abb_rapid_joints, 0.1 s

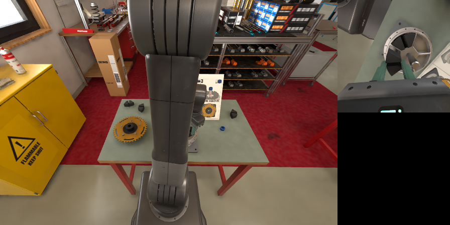R joints 9 15 119 0 46 -134, 334 -107 148, 0 0 -100, 82 58 0, 39. Torso joints 449. Base. Head 0 45. Camera -88 0 693, 71 0 -71, 0 -100 0
MoveAbsJ [8.8,14.9,118.9,0.3,46.3,-134.3], vmax, fine, tool0;
g_MoveTo 38.8;
Set_torso [448.8];
Set_base [0.0,0.0,0.0];
Set_head [0.1,45.0];

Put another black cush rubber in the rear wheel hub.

MoveAbsJ [8.7,15.3,118.9,0.3,45.9,-134.5], vmax, fine, tool0;
g_MoveTo 29.8;
Set_base [-0.2,-0.1,0.0];
